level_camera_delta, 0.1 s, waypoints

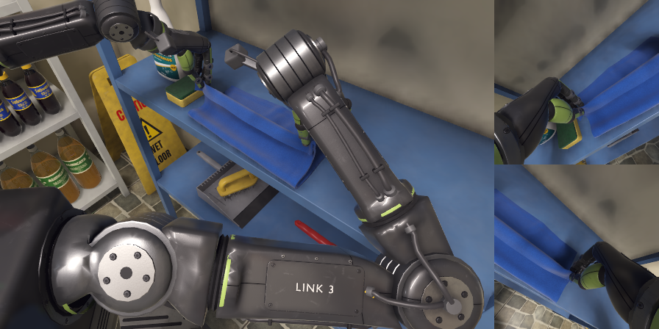R 93 400 424, 0 100 -1, 62 1 79, 0, tips 15 38 125, 20 53 126, 4 54 126, -12 47 122, -27 49 109. L -117 397 612, 11 99 9, -73 14 -67, 0, tips 16 -39 125, 22 -53 126, 4 -52 125, -12 -47 122, -27 -49 109. Camera 938, -4 74 67, 100 5 0

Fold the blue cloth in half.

R515511513501500500499t504532485i499479491m501491495r500500500l499500500 L515510513500500500500t503467483i497520491m501508495r500500500l499500500
